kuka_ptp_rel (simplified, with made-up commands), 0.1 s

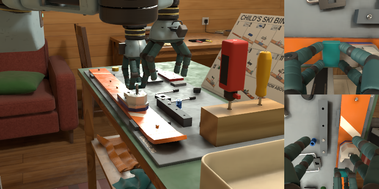R joints 85 59 -82 119 -92 95 57, 414 -236 954, 0 0 -100, -100 -5 0, 69, tips 19 -43 131, 19 42 131, -19 42 131, -19 -42 131. L joints 84 4 -94 94 -96 84 0, 376 -99 892, 0 0 -100, 0 -100 0, 23, tips 19 19 129, 19 -20 130, -19 -20 130, -19 19 130. Torso joints 680. Base. Camera 89 -955 1140, 32 90 -30, 94 -34 0

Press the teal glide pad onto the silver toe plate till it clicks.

R: GRIP(69.1)
L: PTP_REL {A1 -0.05, A2 0.15, A3 -0.10, A4 0.73, A5 -0.12, A6 -0.03, A7 0.59}
L: GRIP(8.3)
